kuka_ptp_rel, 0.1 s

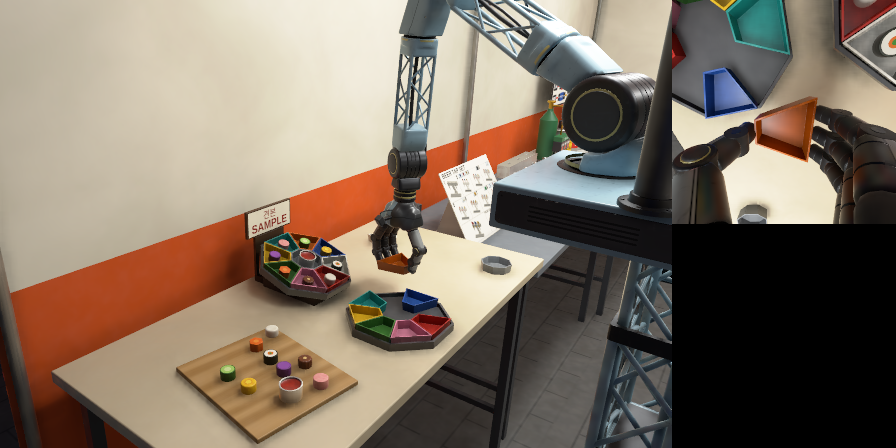R joints 10 53 -1 123 21 3 -20, 558 -102 100, 3 -1 -100, 98 -21 3, 70, tips 0 -48 176, 30 45 178, 0 45 178, -30 46 178. Torso joints 751. Camera -190 1100 717, 59 -73 -34, -77 -64 1

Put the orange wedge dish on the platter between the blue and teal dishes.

PTP_REL {A1 -1.18, A2 -0.02, A3 0.06, A4 0.58, A5 2.55, A6 -0.37, A7 2.66}
GRIP(55.0)
